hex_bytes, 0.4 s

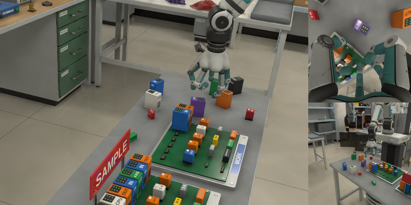R 234 567 1223, 2 100 4, 89 0 -45, 58, tips 0 -57 146, 26 -9 109, 15 21 146, -15 22 146, -25 -8 108. Base. Camera 685, 4 46 89, 100 -8 0

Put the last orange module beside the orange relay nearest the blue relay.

CF892D94A7CE872A28A34800800800800800800800800800800800800800800800800800800
